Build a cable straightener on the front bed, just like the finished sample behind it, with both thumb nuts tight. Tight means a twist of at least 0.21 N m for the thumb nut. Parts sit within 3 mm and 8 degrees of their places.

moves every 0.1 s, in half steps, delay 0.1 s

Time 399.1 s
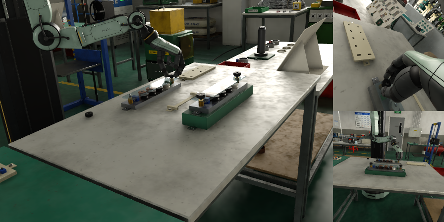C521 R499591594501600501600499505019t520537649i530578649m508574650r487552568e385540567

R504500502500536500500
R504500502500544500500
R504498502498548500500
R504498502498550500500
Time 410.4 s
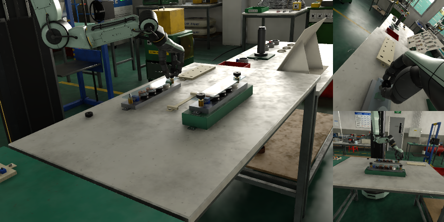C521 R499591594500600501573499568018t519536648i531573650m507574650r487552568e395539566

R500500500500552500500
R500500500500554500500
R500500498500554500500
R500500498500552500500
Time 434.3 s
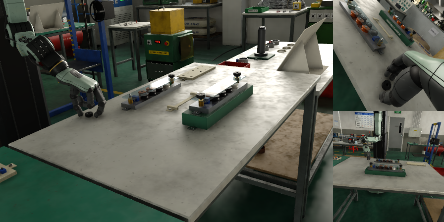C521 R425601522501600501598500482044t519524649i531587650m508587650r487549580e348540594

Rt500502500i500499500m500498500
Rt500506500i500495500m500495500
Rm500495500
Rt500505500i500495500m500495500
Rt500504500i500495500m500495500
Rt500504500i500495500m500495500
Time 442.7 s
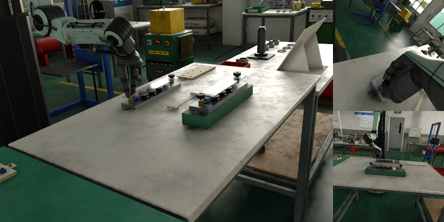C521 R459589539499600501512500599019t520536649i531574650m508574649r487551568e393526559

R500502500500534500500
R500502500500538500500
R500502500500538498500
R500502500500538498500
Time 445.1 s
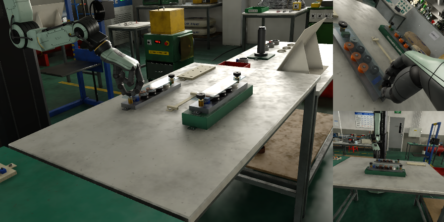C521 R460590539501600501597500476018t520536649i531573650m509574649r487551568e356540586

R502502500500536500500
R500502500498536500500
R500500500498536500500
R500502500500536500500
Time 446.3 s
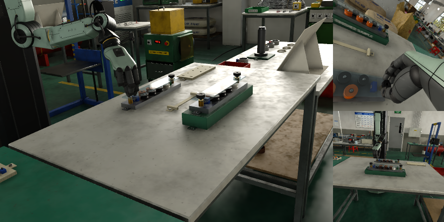C521 R461590539502600500546499411018t520536649i531573650m509574649r487551568e359539587

R500502500500536500500
R500502500500536500500
R500502498502536502500
R500502498502536502500
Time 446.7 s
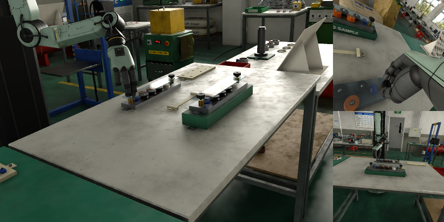C521 R461590539502600499519499402018t520536649i531573650m509574649r487551568e365539587

R500502500500536502500
R500502498500536502500
R500502498500536500500
R500502498500536500500
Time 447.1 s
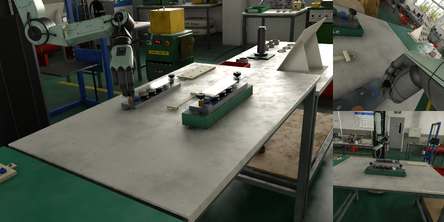C521 R461590538501600500491500400018t519536649i531573649m509574649r487551568e374537585

R500502498500536502500
R500502498502536502500
R498502498502536502500
R498502500500536500500
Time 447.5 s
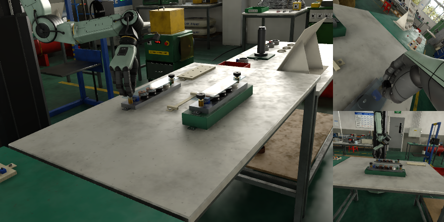C521 R460590538501600499463500407018t519535649i531572649m509574649r487551568e382535584

R500502500500536500500
R500502500502532502500
R500502500502526502500t502514497i499496499m499493497
R500502500500514500500t502512497i499497499
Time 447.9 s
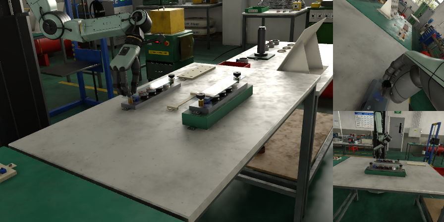C521 R460590538501600499439500420018t519536649i531573649m509574649r487551568e390532582

Rt502513497
Rt503515496i499496499m500492497
Rt502516496i499494499
Rt501512497i499496499m500494498
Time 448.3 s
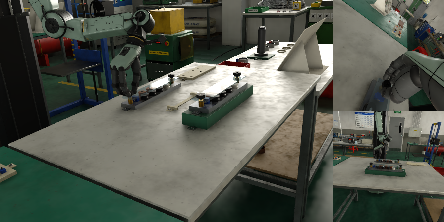C521 R460590538501600499434500425019t520535649i530573650m508574649r487551568e392531582

Rt500504499i500499499m500498499
R498502500t500499500i500501500m499500500
Ri500501500m500501500
Rt500499500i500501500m500501500
Ri500501500m500502500
Rt499497500i500503500m500503500
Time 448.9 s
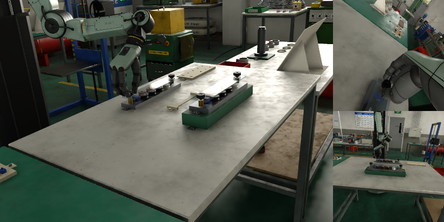C521 R460590538501600499435500424023t520533649i530575650m508575649r487551568e392531582

Rt499494500i500508500m500507500r500499503
Rt499492499i500509500m500509500r500498507
Rt500496499i500507500r500497508
Rt500499500r500498507
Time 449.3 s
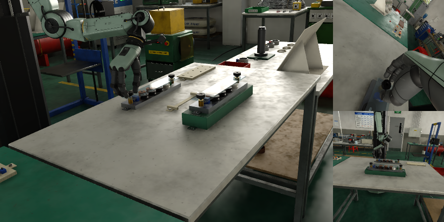C521 R460590538501600499435500424037t519527648i530583650m508583649r487549572e392531582

Rr500499505
Ri500501500
hold
R500498500500498500500m500500501r500500501
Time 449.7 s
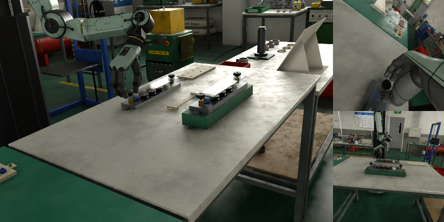C521 R460590538501600499435500424039t519527649i530585650m508585649r487548579e392531582

R500498500500482500500
R500500500500464500500
R500500500500444500500
R500500500500428500500
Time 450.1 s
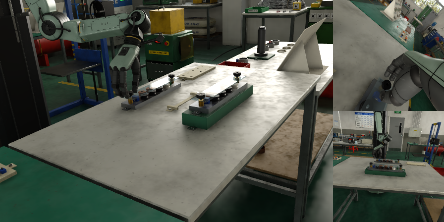C521 R460590538501600500451500413039t519527649i530586650m508585650r487548579e388533583

R498500500500420500500
R498500500500420498500
R500500500498422498500
R500500500498426498500
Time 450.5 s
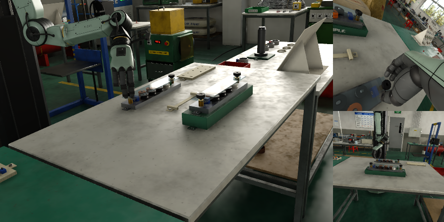C521 R460590538500600501509501400039t519527649i530586650m508585650r487548579e371538586

R500500500500432498500
R498500500500438498500
R498500500500440498500
R498500500502444498500
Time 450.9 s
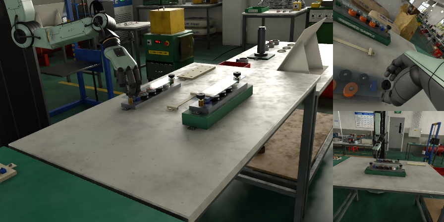C521 R460590539500600500558500418039t519527649i530586650m508585650r487548579e359540587

R500500498502448498500
R500500498500448498500
R500500500500448498500
R500500500500450498500
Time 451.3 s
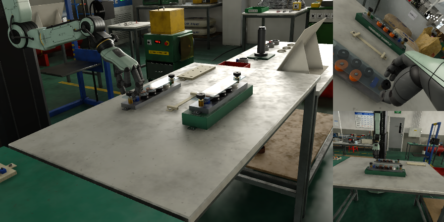C521 R460590539500600500586500449039t519527649i530586650m508585650r487548579e355540588

R500500500500450500500
R500500500500446500500
R500500498502444500500
R500502498502442500500
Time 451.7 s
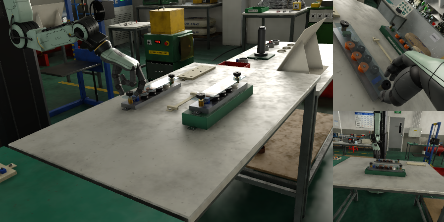C521 R460590539501600500599499488039t519527649i530586650m508585650r487548579e357540586

R500500498500438500500
R500500500500434502500
R500502500500428502500
R500502500500424502500
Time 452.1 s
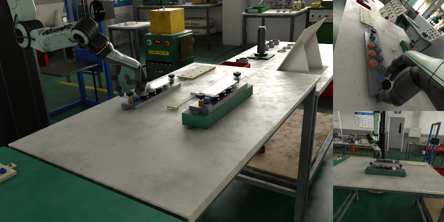C521 R460590540501600500593499536039t519527649i530586650m508585650r487548579e365538579

R500500500502420502500
R500500498500420502500
R500500498500420502500
R500500500500420504500
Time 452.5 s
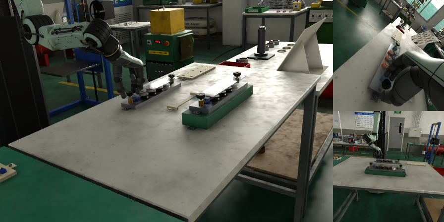C521 R460590539501600500555500583039t519527649i530586650m508585650r487548579e378533567

R500498500500432504500
R500498500500448502500
R498498500500470502500
hold
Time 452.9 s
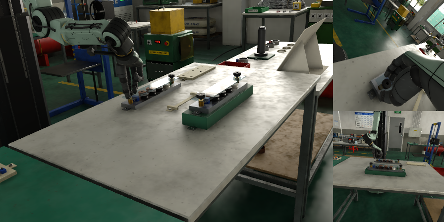C521 R460590539501600500512500599039t519527649i530586650m508585650r487548579e391526559

R498500502500498502500
hold
Rt500501500m500499500
Rt500505500i500496500m500495500
Rt500506500m500494500
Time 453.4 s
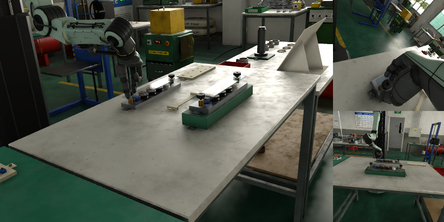C521 R459590540500600501509499600039t519527649i530586650m508585650r487548579e393525558

Rt500505500i500496500m500494500
Rt500505500i500496500m500494500
Rt500504500i500496500m500494500
Rt500504500i500496500m500494500
